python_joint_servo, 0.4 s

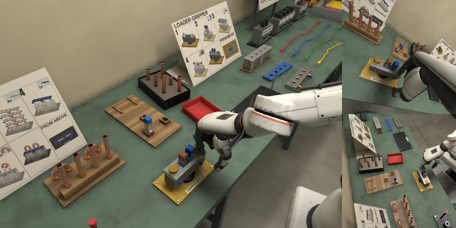R joints -10 -25 144 -49 41 53, 448 2 110, 1 0 -100, 89 -45 1, 29, tips 21 30 176, 22 99 177, 9 62 105, -14 57 94, -30 56 85. Torso joints 430. Base. Camera 314 508 724, 35 -67 -66, -88 -47 1
arm.servo_j([-0.169, -0.438, 2.521, -0.862, 0.720, 0.926])
arm.gripper.move(0.029)
arm.move_thumb(0.021, 0.030, 0.176)
arm.move_index(0.022, 0.099, 0.177)
arm.move_middle(0.009, 0.062, 0.105)
arm.move_ring(-0.014, 0.057, 0.094)
arm.move_little(-0.030, 0.056, 0.085)
torso.move(0.430)
base.move(0.000, 0.000, 0.000)

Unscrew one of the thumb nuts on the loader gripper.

arm.servo_j([-0.028, -0.391, 2.486, -0.756, 0.627, 0.776])
arm.gripper.move(0.031)
arm.move_index(0.021, 0.105, 0.178)
arm.move_middle(0.009, 0.062, 0.106)
arm.move_ring(-0.015, 0.057, 0.094)
